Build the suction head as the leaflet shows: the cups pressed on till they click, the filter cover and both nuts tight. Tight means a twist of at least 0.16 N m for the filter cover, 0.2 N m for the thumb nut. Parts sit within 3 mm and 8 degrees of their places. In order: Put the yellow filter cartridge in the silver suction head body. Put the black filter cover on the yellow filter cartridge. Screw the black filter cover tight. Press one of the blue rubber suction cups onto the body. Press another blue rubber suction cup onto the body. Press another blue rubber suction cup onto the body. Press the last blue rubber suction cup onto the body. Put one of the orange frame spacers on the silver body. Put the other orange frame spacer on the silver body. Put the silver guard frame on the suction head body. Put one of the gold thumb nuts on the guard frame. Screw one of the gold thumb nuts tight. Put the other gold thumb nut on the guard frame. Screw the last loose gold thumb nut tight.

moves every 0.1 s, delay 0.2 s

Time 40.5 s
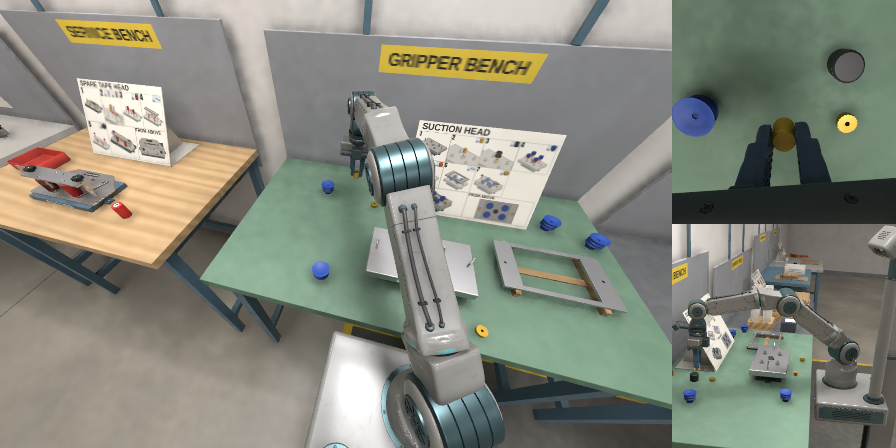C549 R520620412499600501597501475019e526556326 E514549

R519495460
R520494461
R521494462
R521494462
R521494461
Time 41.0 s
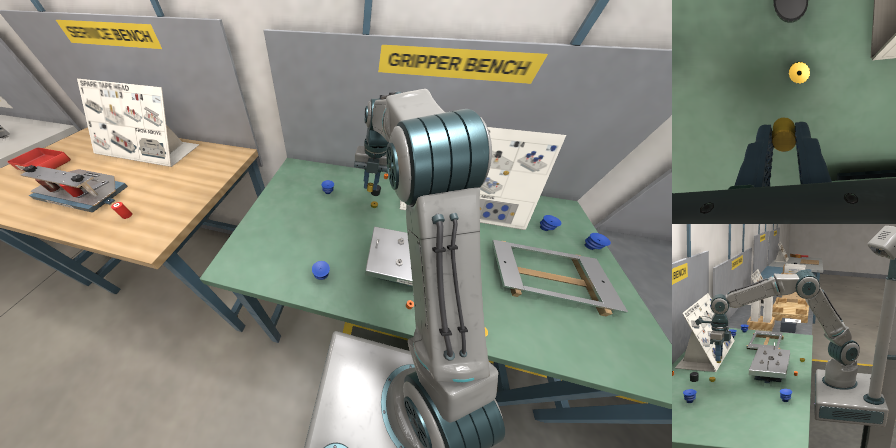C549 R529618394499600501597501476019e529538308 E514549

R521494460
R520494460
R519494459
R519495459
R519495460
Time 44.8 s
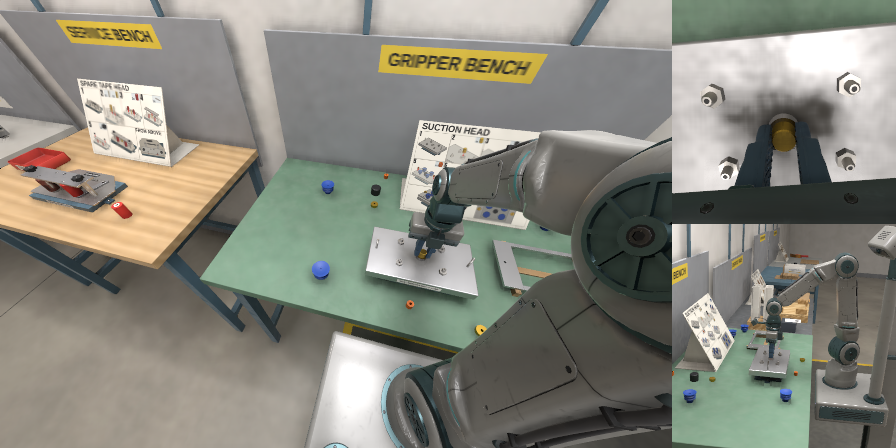C549 R558627334499600501597501475019e546519263 E514549

hold
R500498500
R500493500
R500486500
R500479500
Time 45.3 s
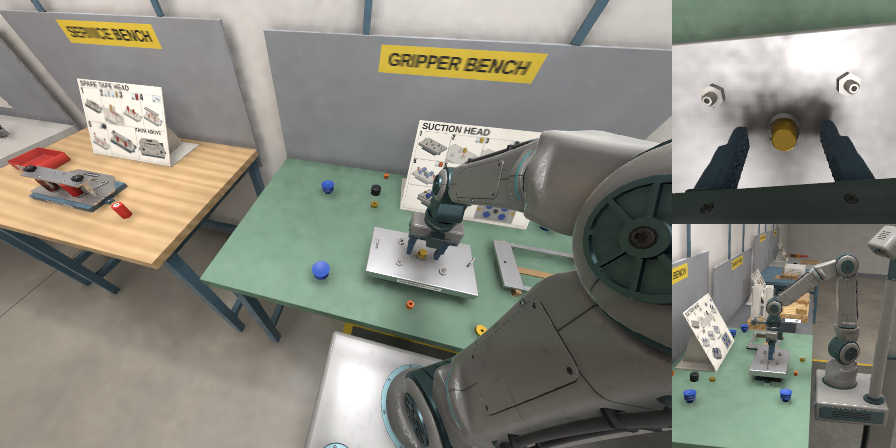C549 R558627334499600501597501475060e546519262 E514549

R500475500
R500479500
R500486500
R500493501
hold
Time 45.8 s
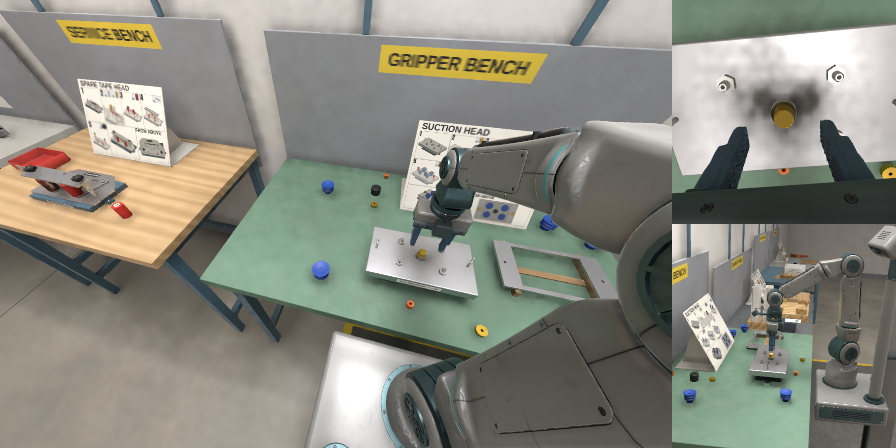C549 R558616334499600501597501475060e547519256 E514549

hold
R498499511
R495497523
R492495535
R491494540
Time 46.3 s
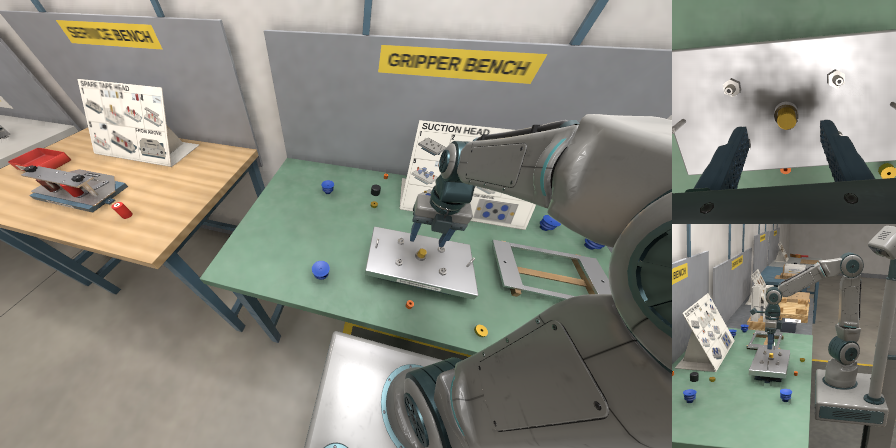C549 R558614337499600501597501475060e547519257 E514549

R491498543
R491503544
R490507543
R488508542e486513540
R488508543
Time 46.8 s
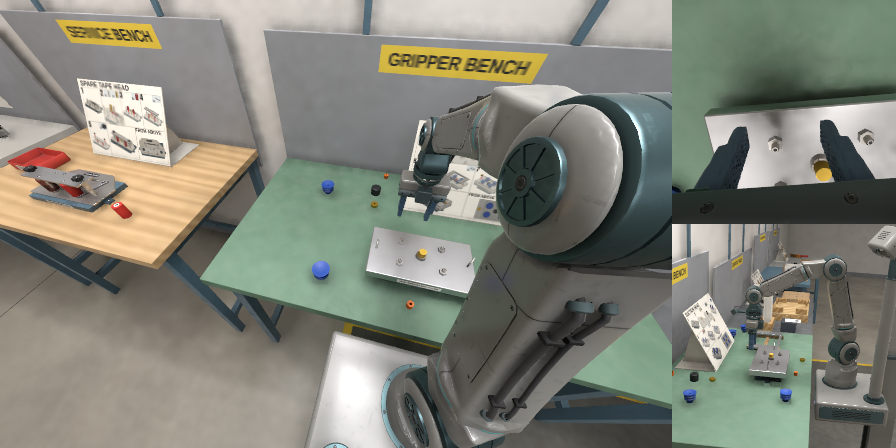C549 R553614359499600500597501475060e542522276 E514549

R488508544
R490509544
R491509544
R490508544
R490507544
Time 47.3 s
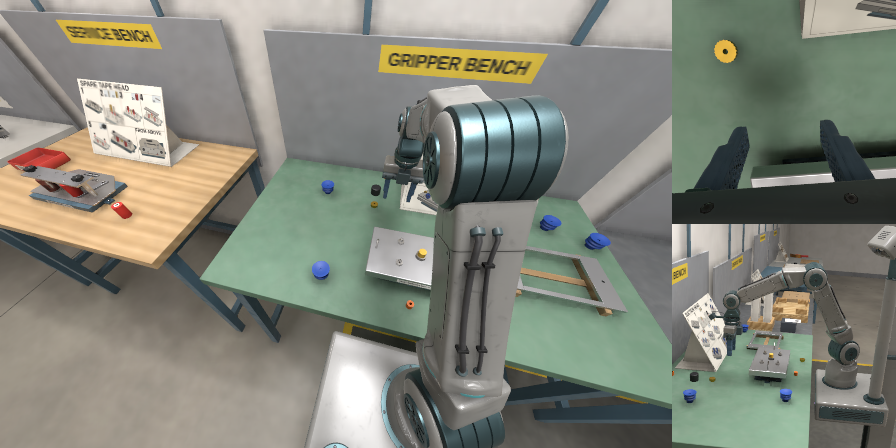C549 R547618382499600500597501475060e536531298 E514549

R489508544
R489509544
R491511543
R492513541
R494521534
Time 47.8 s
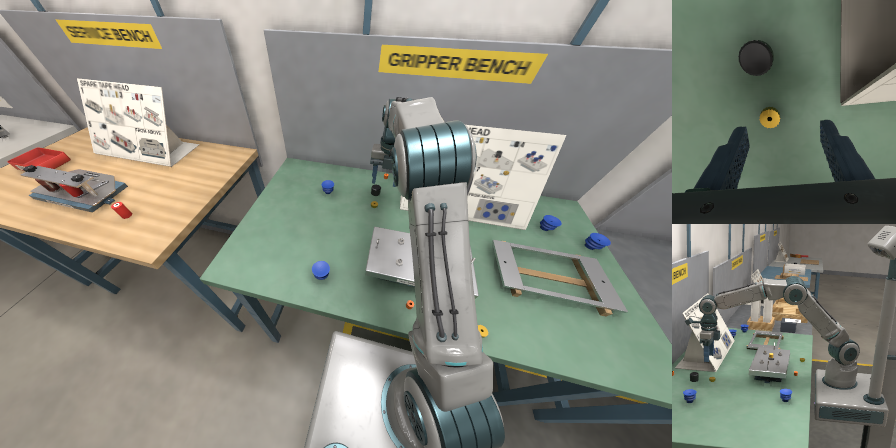C549 R542623406499600500597501475060e533545318 E514549

R497527525
R499526514
R500520505
R500510500
R500503500
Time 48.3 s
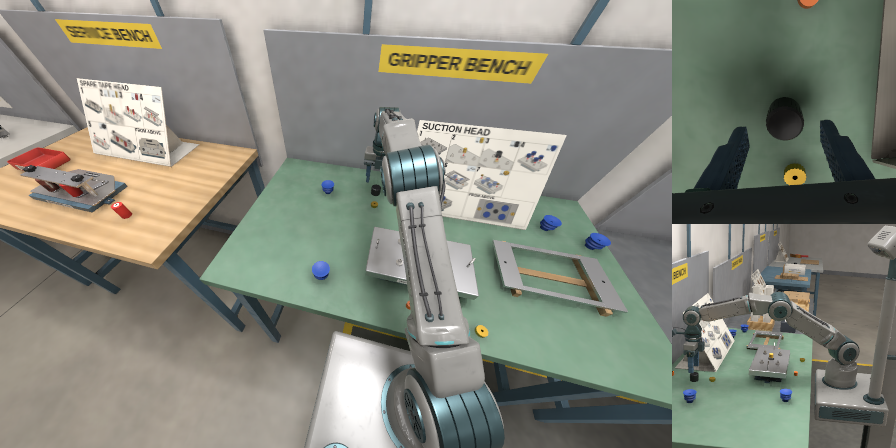C549 R539634420499600500597501475060e534562333 E514549

hold
hold
R501505499
R501510498
R501515498
R501516498
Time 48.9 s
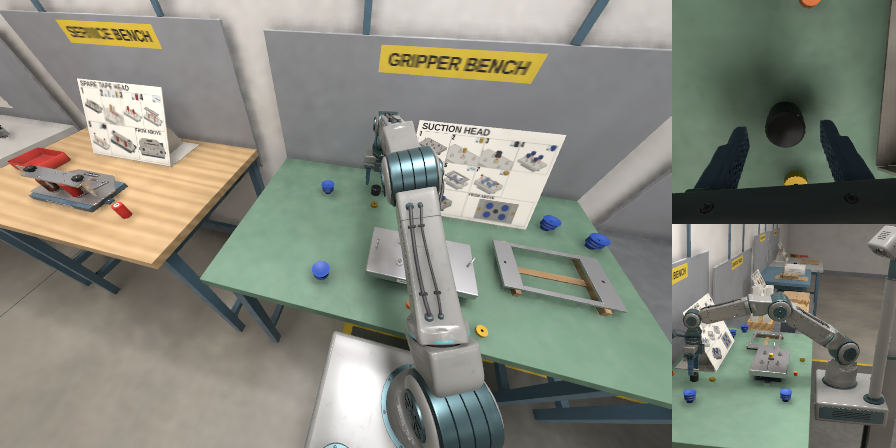C549 R540636420499600501597501475060e534563333 E514549

R500513499
R500509500
hold
hold
hold
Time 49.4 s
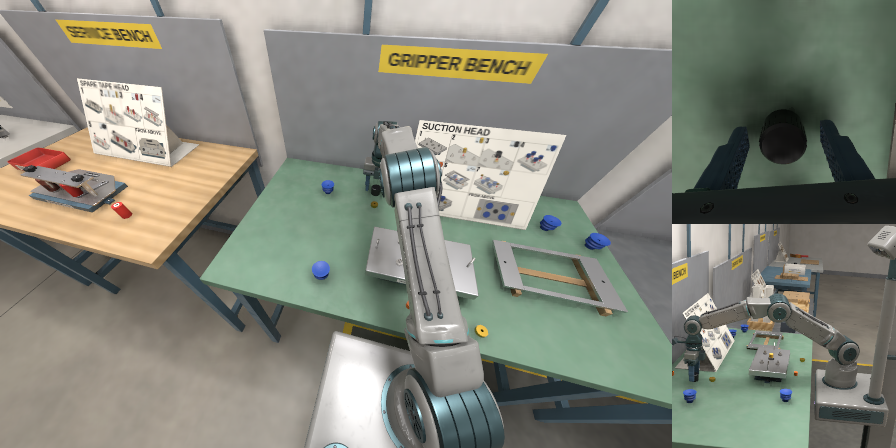C549 R540644419499600501597501476060e533564334 E514549

R500500500500500500460
R500500500500500500460
R500500500500500500460
R500500500500500500490
R500500500500500500490
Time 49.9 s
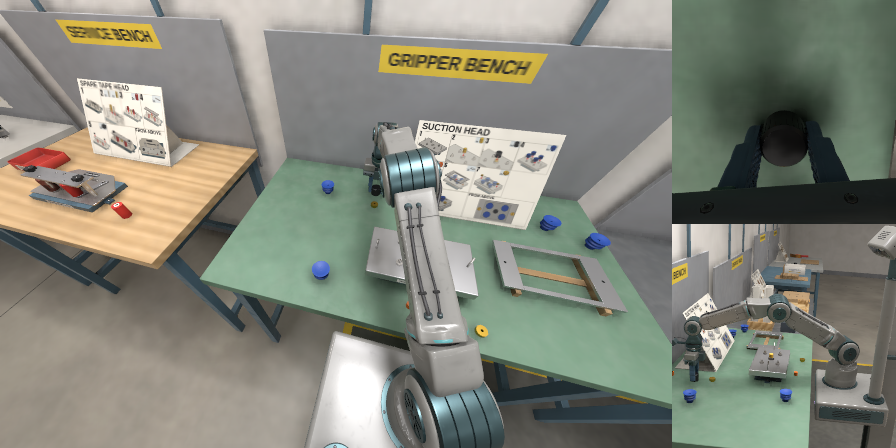C549 R540644419499600501597501476036e533564334 E514549

R500500500500500500490
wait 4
R500492498500496500500
R500483497500491500500
R500473496500486500500
R500469495500483500500e501488492
R500468495500482500500
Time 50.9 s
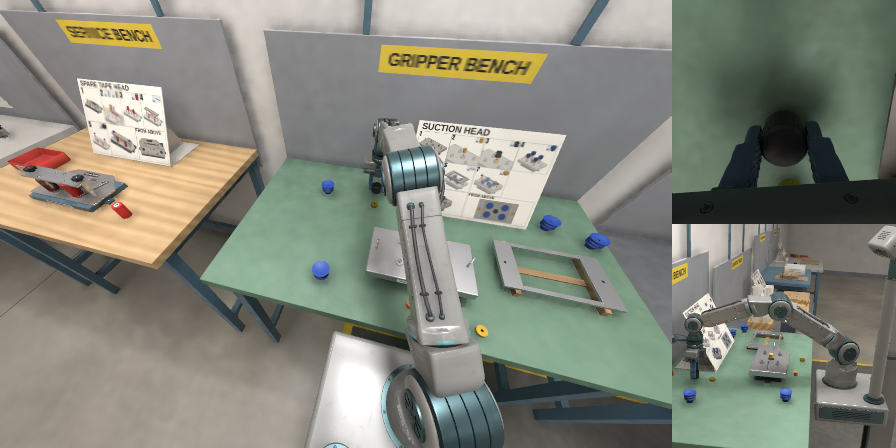C549 R540639418499600501599501484035e534563333 E514549

R500468494500482500500
R503474490499482500500
R504481485499482500500
R504487482500482500500
R505490479500482500500
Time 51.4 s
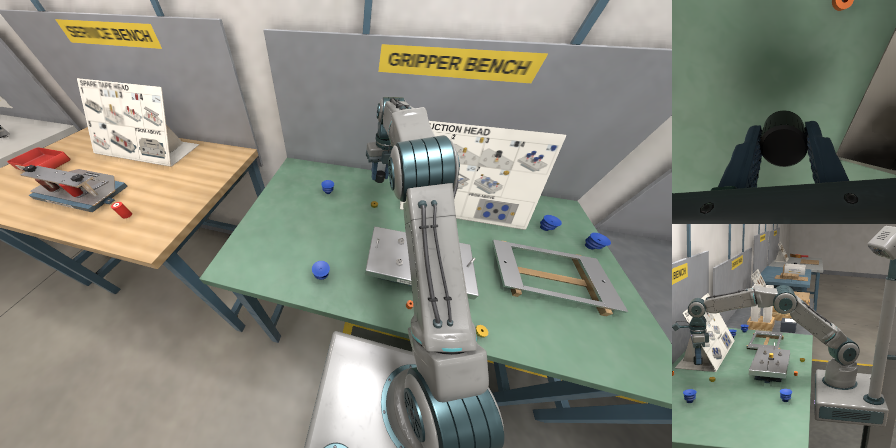C549 R540624414499600500598501518035e535555328 E514549

R506492479500482500500
R506492480500482500500
R505492481500482500500
R504492481500482500500
R504492480499482500500
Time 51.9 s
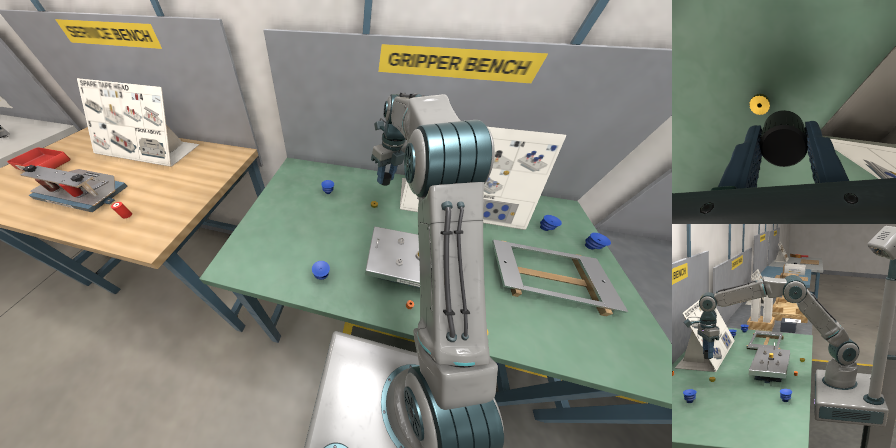C549 R543619404499600500587501549035e538545318 E514549

R505491479499482500500
R506491478500482500500
R506492478500482500500
R505493478500482500500
R505494479500482500500
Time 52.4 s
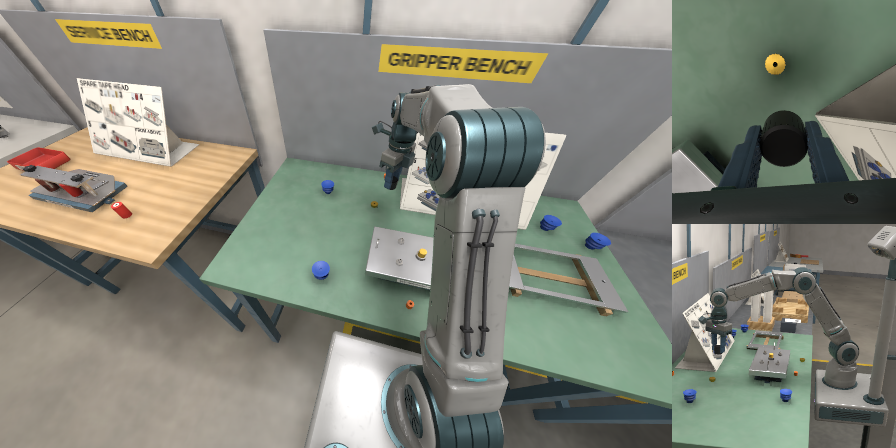C549 R545614393499600500565501576035e541536308 E514549

R506495478500482500500
R506497477499482500500
R505499476499482500500
R504499476500482500500
R505499476500482500500
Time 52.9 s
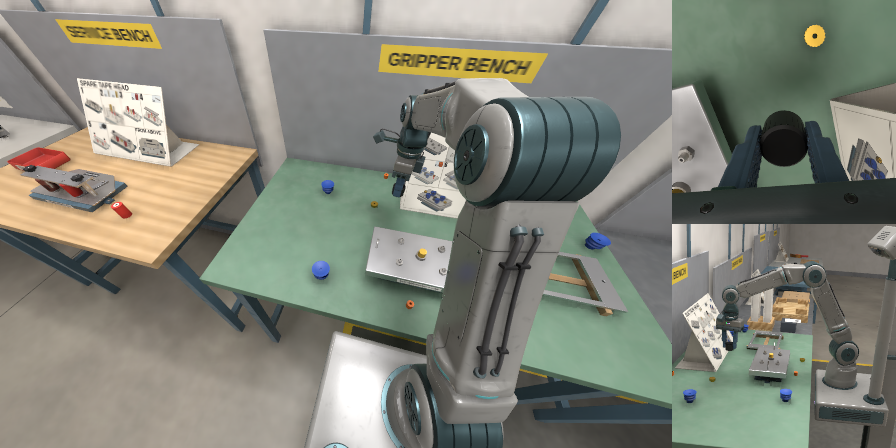C549 R548612381499600499536501593035e544530297 E514549

R506499476500482500500
R506499477500482500500
R506499477500482500500
R506499477499483500500
R505499477499482500500
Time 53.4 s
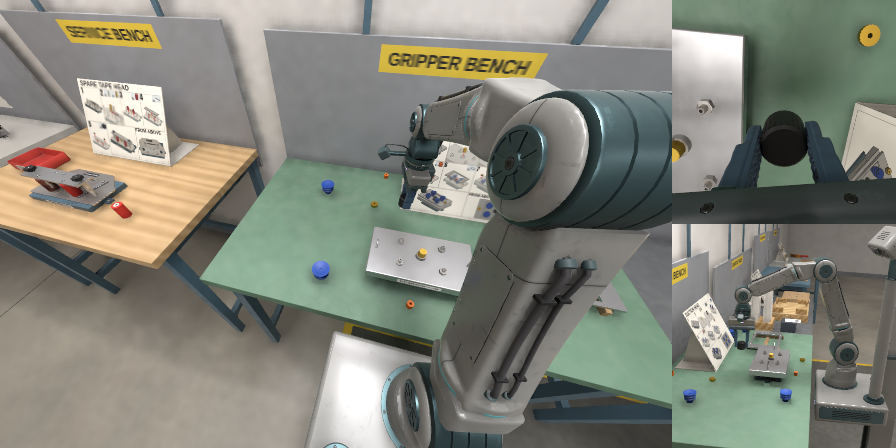C549 R551612368499600499503501600035e546525286 E514549

R505499477500482500500
R506499476500482500500
R505499476500482500500
R505499477500482500500
R505499478500482500500
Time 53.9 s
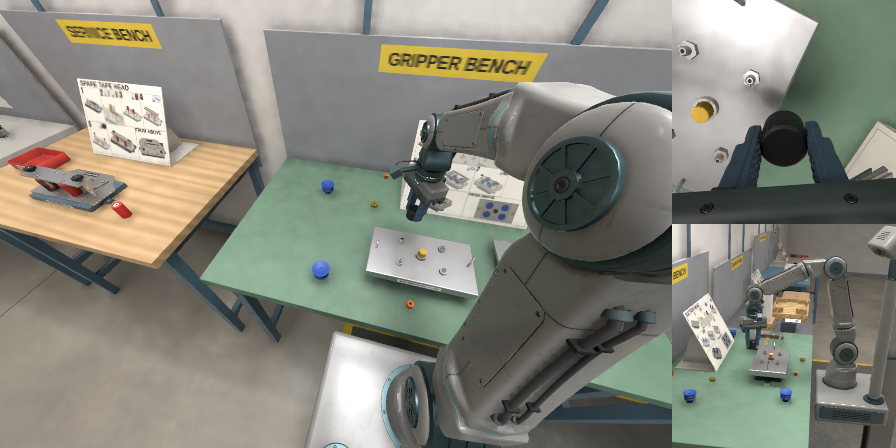C549 R553611357500600499473501596035e546522275 E514549

R505499478500482500500
R505501479500482500500
R506504479499482500500
R505505480499482500500
R504505481500482500500
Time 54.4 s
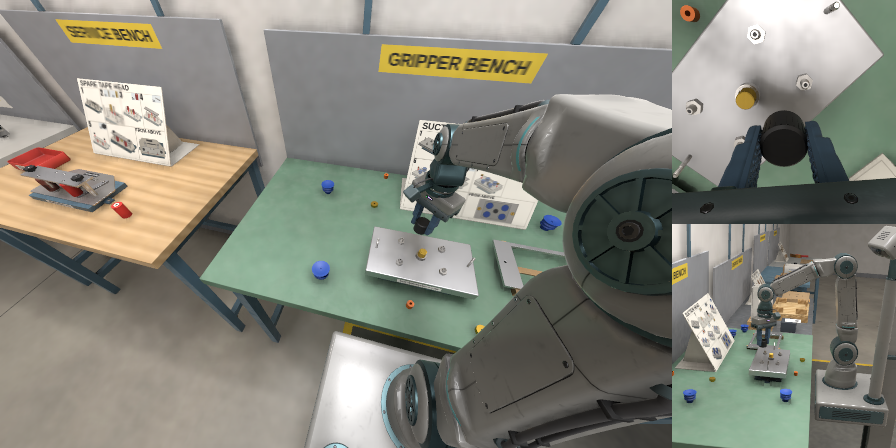C549 R556612344500600499440500580035e546520264 E514549

R503509483500482500500
R503513486500483499500
R502514492500487499500
R501511497500491500500
R501507499
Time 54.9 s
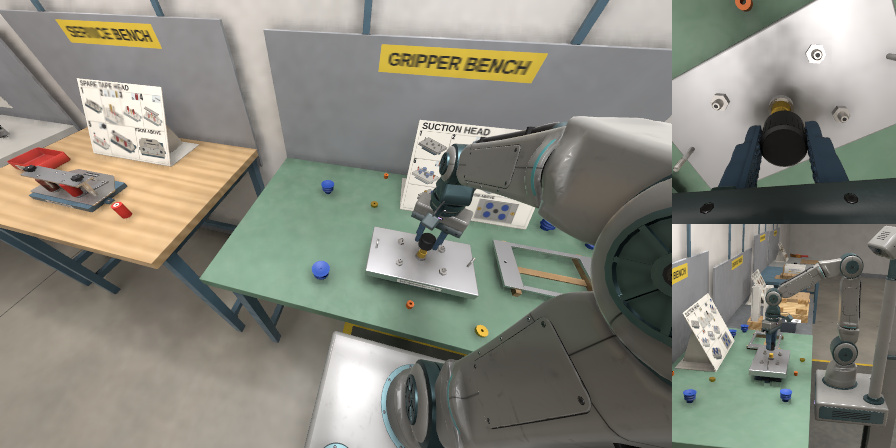C549 R558617335501600499418501557035e545519257 E514549

R500503500
R500500500500500500500
hold
hold
hold
R499502499
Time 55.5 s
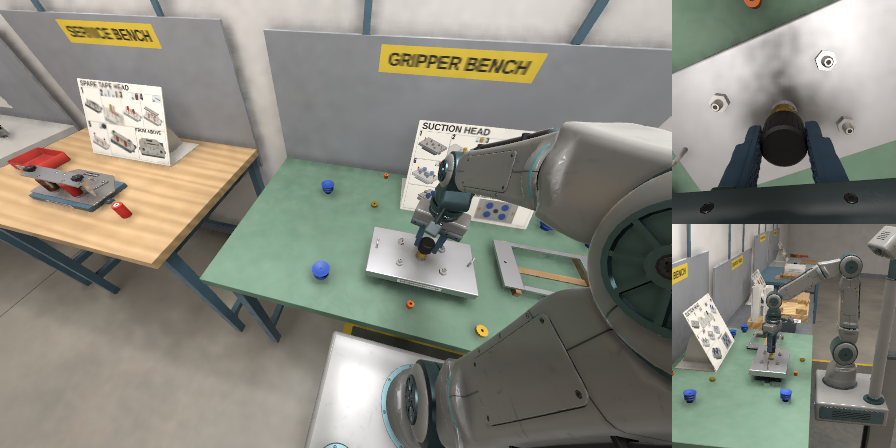C549 R558619334501600499414501552035e545519258 E514549

R498504498
R498506498
R499508499
R500509500
R500508500
R500506500
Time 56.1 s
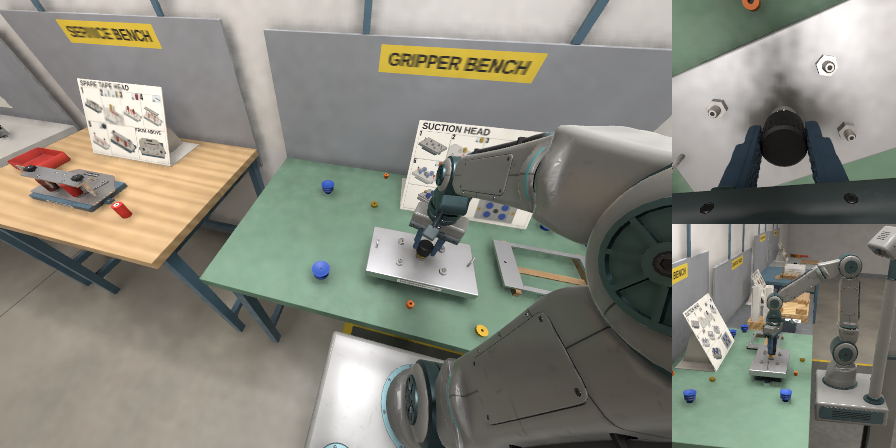C549 R558622334501600499414501552035e545519259 E514549

R500504500
hold
hold
R500500500
hold
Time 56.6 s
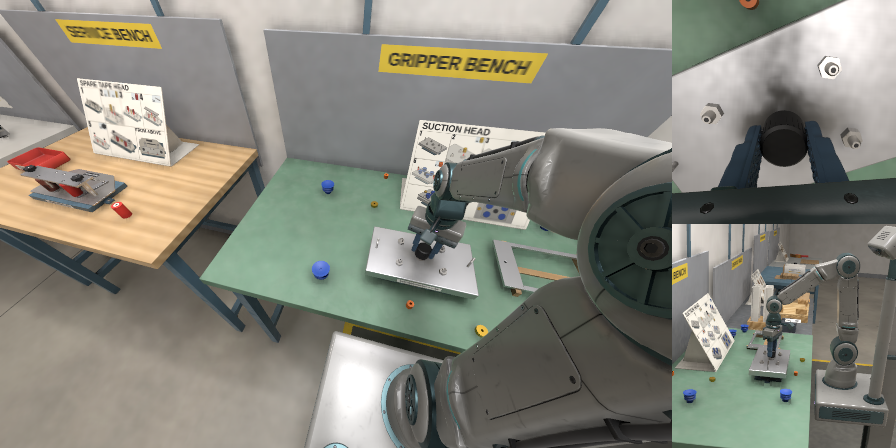C549 R558625334501600499414501552035e545519261 E514549

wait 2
R501501501
R501502501
R501502500
R501502500
R501503500
R500504500
R499503500
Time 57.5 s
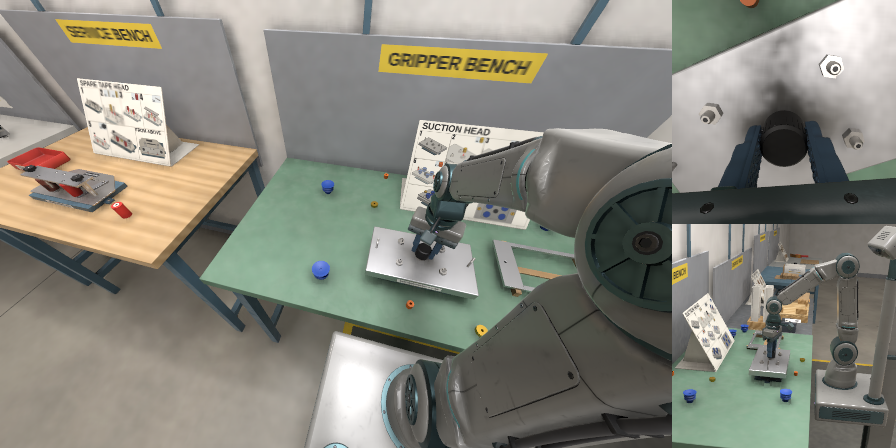C549 R558625334501600499414501552035e546519262 E514549

hold
hold
hold
R500501500500500500504
R500502500500501500500
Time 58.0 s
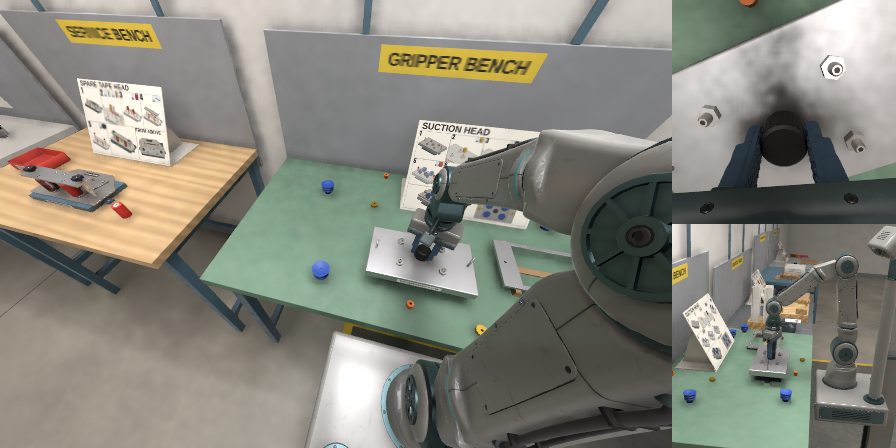C549 R558627334501600499414501552035e546519263 E514549

R500502500500507500500
R500502500500515500500
R500502500500519500500
R500502500500519500500
R500502500500519500500
